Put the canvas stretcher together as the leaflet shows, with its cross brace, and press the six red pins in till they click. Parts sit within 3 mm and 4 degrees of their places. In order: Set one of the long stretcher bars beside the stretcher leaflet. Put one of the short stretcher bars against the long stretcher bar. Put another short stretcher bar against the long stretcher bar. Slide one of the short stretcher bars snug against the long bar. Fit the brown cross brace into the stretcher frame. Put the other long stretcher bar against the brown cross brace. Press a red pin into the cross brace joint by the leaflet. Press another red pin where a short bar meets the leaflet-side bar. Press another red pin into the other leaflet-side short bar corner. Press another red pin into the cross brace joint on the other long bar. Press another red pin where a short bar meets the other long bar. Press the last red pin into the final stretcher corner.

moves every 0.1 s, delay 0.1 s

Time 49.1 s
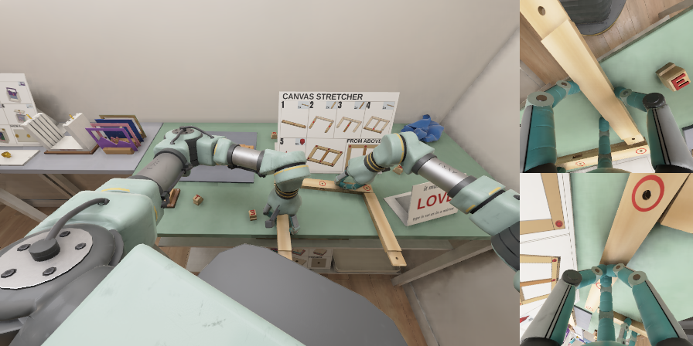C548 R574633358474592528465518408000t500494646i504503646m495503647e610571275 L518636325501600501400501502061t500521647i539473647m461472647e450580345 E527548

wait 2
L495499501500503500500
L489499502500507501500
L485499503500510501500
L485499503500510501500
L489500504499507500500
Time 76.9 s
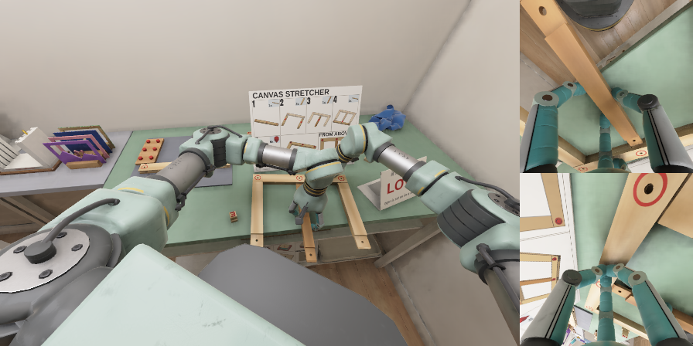C548 R552633366471592525476519405000t500494646i504503646m495502647e594572286 L536637327501600499400501502047t500517648i532479647m468478647e468579344 E527548

L499501509
L499501509
L499501509
L499501509
L500501509
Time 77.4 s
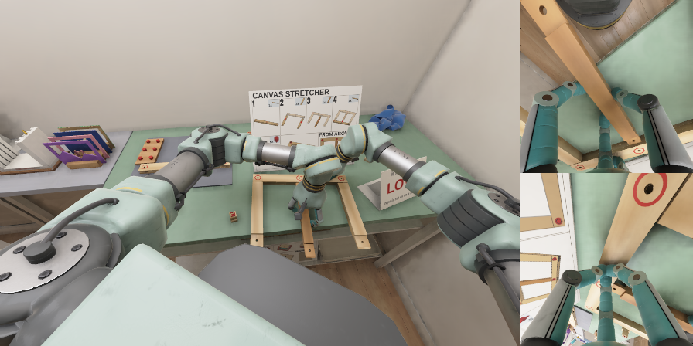C548 R552633366471592525476519405000t500494646i504503646m495502647e594572286 L536637330501600499400501502047t500517648i533479647m468478647e467579344 E527548

L500502509
L500502509
L500502509
R500499500500500500500 L500500499
hold
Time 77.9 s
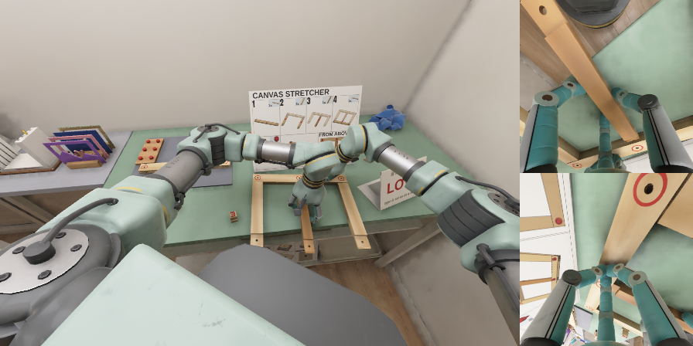C548 R552633366471592525476519405000t500494646i504503646m495502647e594572287 L536637333501600499400501502047t500517648i533479647m468478647e467578345 E527548

hold
hold
hold
hold
L499501498
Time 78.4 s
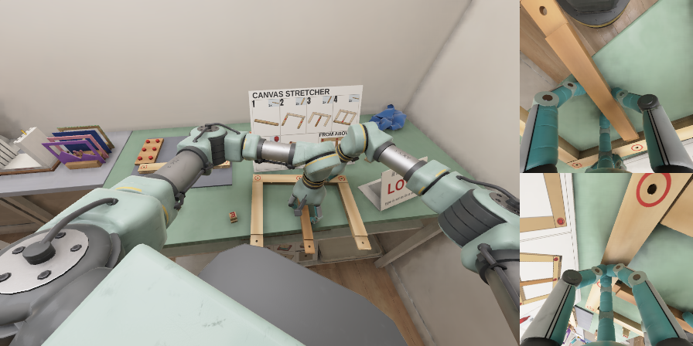C548 R552633366471592525476518405000t500494646i504503646m495503647e594572285 L536637332501600499400501502047t500517648i532479647m468478647e467578344 E527548

R500500498 L500501500
L500501502
L501501504500499500500
L501501506
L502501508
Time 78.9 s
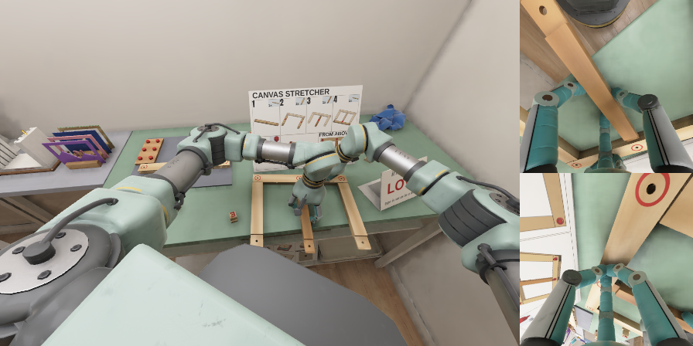C548 R552633366471592525476519405000t500494646i504503646m495503647e594572286 L536637333501600499400501501047t500517648i532479647m468478647e467578344 E527548

L502501508
L502501507
hold
hold
hold
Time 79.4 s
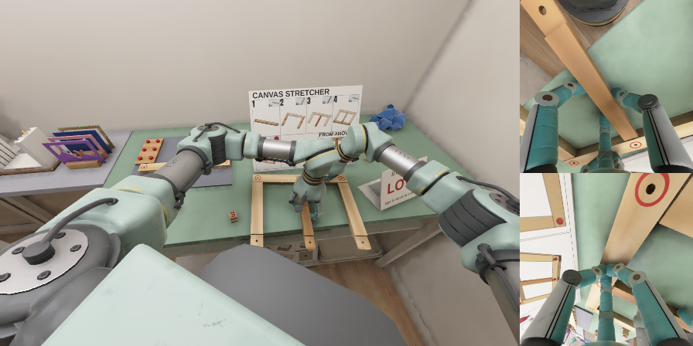C548 R552633366471592525476519405000t500494646i504503646m495503647e594572286 L537637335501600499400501501046t500517648i532479647m468478647e467578344 E527548

hold
hold
L500500501
hold
hold
L500499500
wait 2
Lt500493496i503500500m497500500
Lt500505499i510494501m490494501
hold
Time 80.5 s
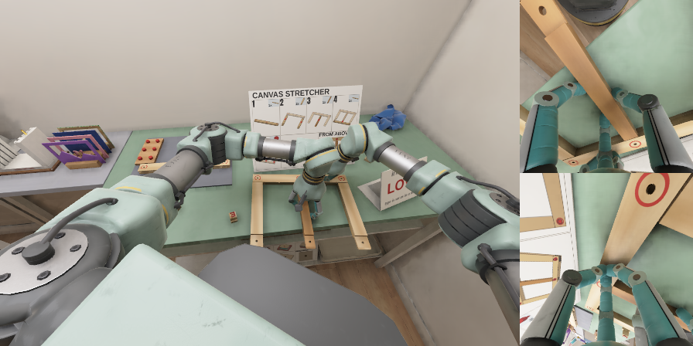C548 R552633366471592525476519405000t500494646i504503646m495503647e594572286 L537637336501600499400501501047t500517648i532478647m468478647e467578344 E527548

Lt500505499i511496501m489495501
Lt500505498i511495500m490495500
L500499498t500507499i509496499m491496499
Lt500509501i505497499m492497499
Lt500511501i502500499m495499499
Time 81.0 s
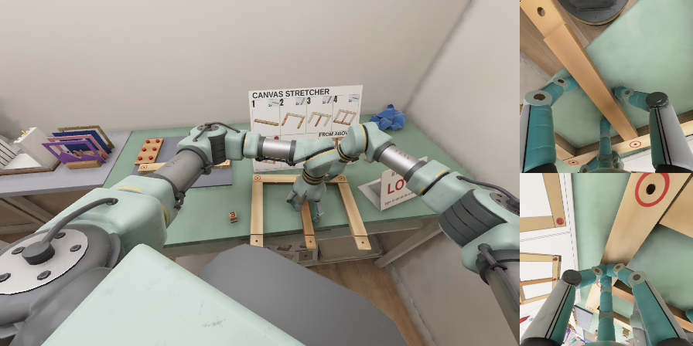C548 R552633366471592525476518405000t500494646i504503646m495503647e594572285 L537637336501600499400501501074t500524646i547471648m454470648e467578344 E527548

L500499499t500509500i501501499m498501499
Lt500506500
Lt500502500
Lm500501500
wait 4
L500499498
hold
hold
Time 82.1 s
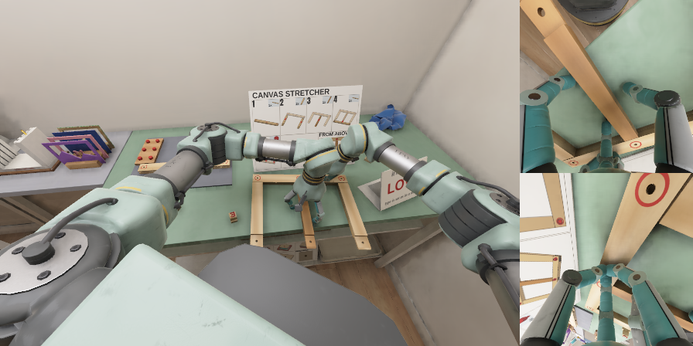C548 R552633366471592525476518405000t500494646i504503646m495503647e594572285 L537637335501600499400501501085t500536647i550471646m449471647e467578344 E527548

hold
hold
L500487499
L498474500500501500500
L488461506501505500500
L475457512500510500500
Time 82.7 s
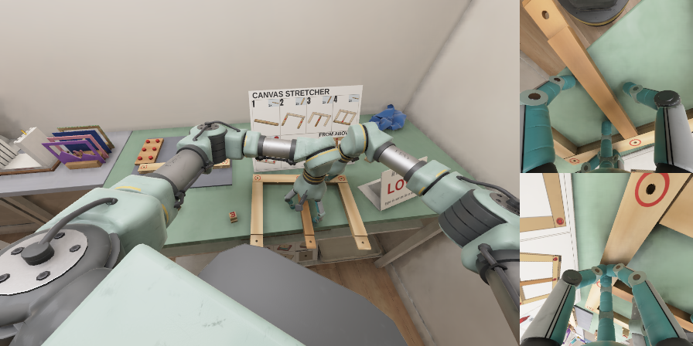C548 R552633366471592525476518405000t500494646i504503646m495503647e594572285 L537634335501600499400501501085t500536647i550471646m449471647e467576344 E527548

L458463518500516500500
L445473522500522501500
L435483527500526501500
L429490530500528501500
L425492532500530500500
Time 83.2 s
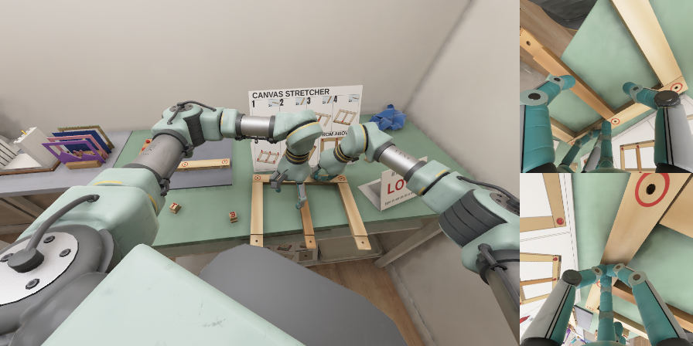C548 R552633366471592525476519405000t500494646i504503646m495503647e594572285 L522622342501600500403501522085t500536647i550471646m449471647e452565348 E527548

L423494531500530500500
L423495531500531500500
L423496531500531501500
L423498532500532501500
L422498534500532501500
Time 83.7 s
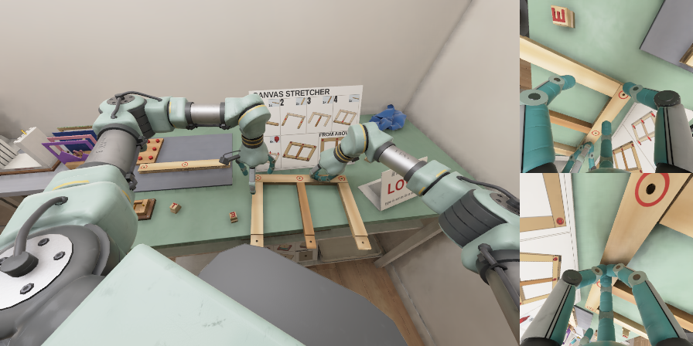C548 R553633366471592525476518405000t500494646i504503646m495503647e594572285 L493620355501600499419501559085t500536647i550471646m449471647e422558343 E527548

L423500535500532501500
L425499535501531500500
L427501533501531500500
L429501531501529500500
L435501528501527501500
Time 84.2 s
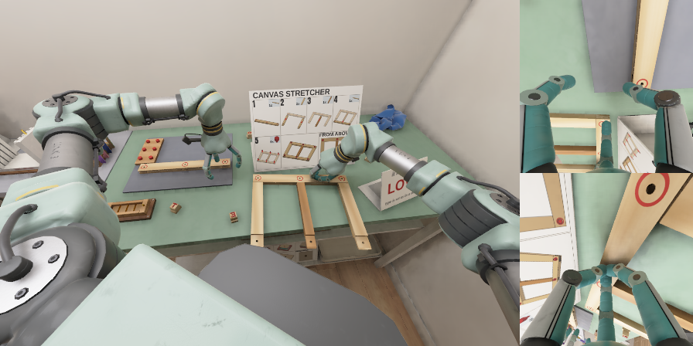C548 R553633366471592525476518405000t500494646i504503646m495503647e594572285 L463620369500600499451501587085t500536647i550471646m449471647e402554333 E527548

L442501525500524501500
L447503522500523501500
L451506520500521501500
L463512514501516501500
L476517509501510501500
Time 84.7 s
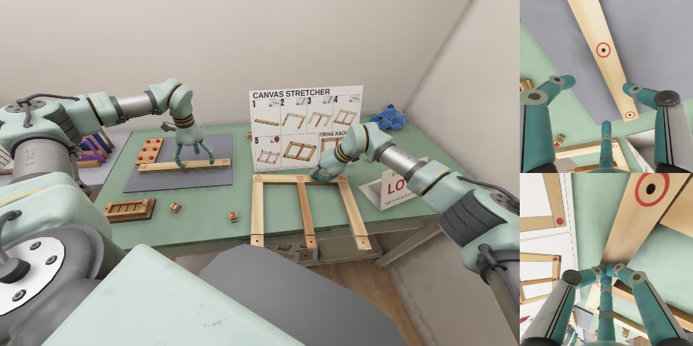C548 R553633366471592525476518405000t500494646i504503646m495503647e595572285 L440621379500600499483501598085t500536647i550471646m449471647e393553326 E527548

L489515503
L496508501500502500500
hold
hold
hold
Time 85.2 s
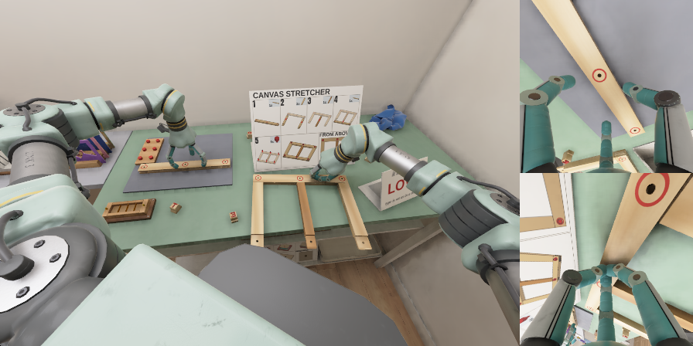C548 R553633366471592525476518405000t500494646i504503646m495503647e595572285 L433626382499600500492500600085t500536647i550471646m449471647e392554325 E527548

hold
hold
hold
L501498498
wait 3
L501507501
L502515502
L502521502
L501521500
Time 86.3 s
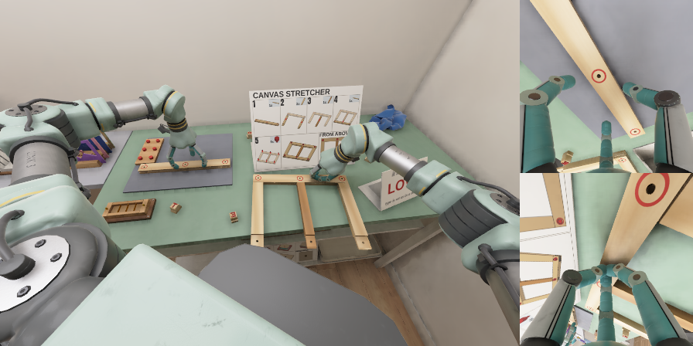C548 R553633366471592525476519405000t500494646i504503646m495503647e595572285 L433628382499600499491501600085t500536647i550471646m449471647e393555326 E527548

L500514499
hold
hold
L501499499
hold
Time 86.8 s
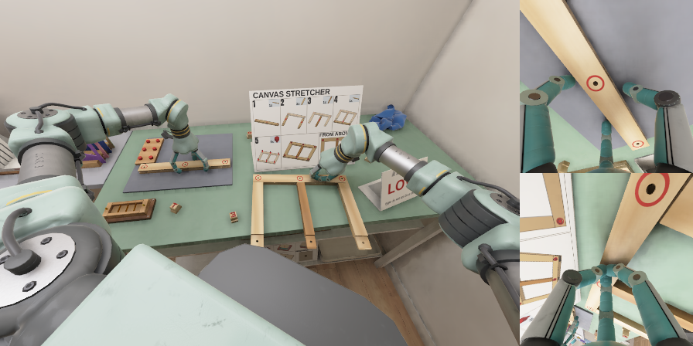C548 R553633366471592525476518405000t500494646i504503646m495503647e595572285 L434634382499600499491500600085t500536647i550471646m449471647e394557327 E527548

hold
Lt500491501i488507500m512507500
hold
Lt500490501i489507500m512507500
Lt500489499i492505500m510506500
Lt500487498i491506500m510506500
Lt500486497i491507500m510507499
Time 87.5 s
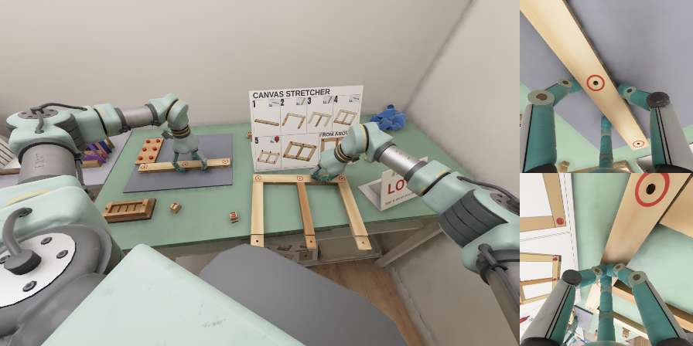C548 R553633366471592525476518405000t500494646i504503646m495503647e595572285 L434634383499600500491500600062t500527648i539477647m461477647e394557327 E527548

Lt500484495i492509499m509509498
Lt500481493i492512498m508513498
Lt500480491i493515497m507515497
Lt500479491
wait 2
L500486498e501492502
L502473496
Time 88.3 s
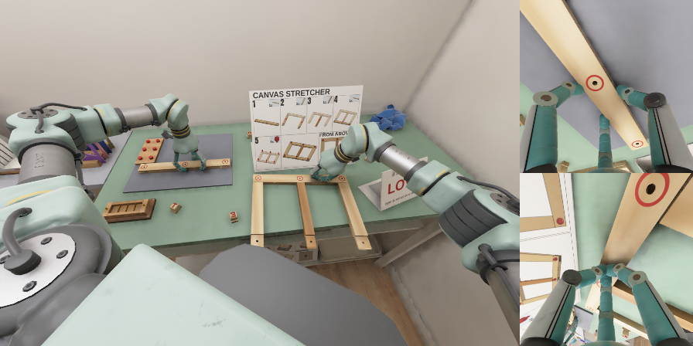C548 R553633366471592525476518405000t500494646i504503646m495503647e595572285 L434634383499600500491500600055t500525649i534477647m466477647e394557327 E527548

L513463489
L525461480
L538470470500501500500
L547480464
L555490456
